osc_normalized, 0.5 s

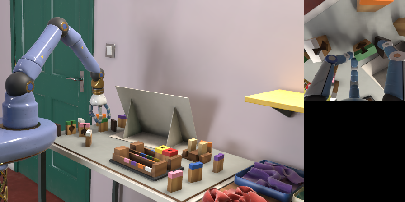R 542 76 77, 8 1 -100, 54 -84 4, 46, tips 0 -11 146, 61 35 147, -9 5 147. Base. Camera -631 -1349 574, 73 65 -20, 68 -74 6

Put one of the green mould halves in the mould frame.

[0.001, -0.001, 0.002, -0.004, -0.003, -0.001, 0.52, 0.000, 0.019, 0.000, -0.063, -0.032, 0.013, 0.019, -0.007, 0.002, 0.000, 0.000, 0.000]
